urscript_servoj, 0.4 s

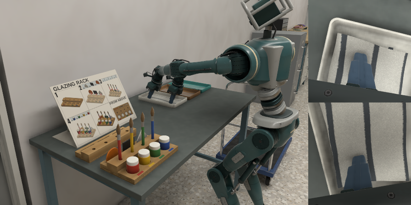R joints 72 -17 -89 49 58 -73 -121, 522 165 20, 30 8 -95, 19 -98 -2, 0. L joints 79 19 -97 48 70 -57 -131, 691 197 21, 42 8 -91, 18 -98 0, 0. Torso joints 370. Base. Camera -578 1359 614, 68 -65 -35, -69 -72 -1
servoj([1.2610, -0.3021, -1.5531, 0.8553, 1.0155, -1.2755, -2.1045]) # right
rq_move(255) # right
servoj([1.3794, 0.3270, -1.6923, 0.8431, 1.2184, -1.0007, -2.2914]) # left
rq_move(255) # left
set_torso([0.370])
set_base([0.000, 0.000, 0.0000])

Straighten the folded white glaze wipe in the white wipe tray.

servoj([1.2574, -0.3177, -1.5533, 0.8328, 1.0158, -1.2713, -2.1096]) # right
servoj([1.3764, 0.3390, -1.6913, 0.8473, 1.2195, -0.9991, -2.2984]) # left
set_base([0.000, 0.000, -0.0005])
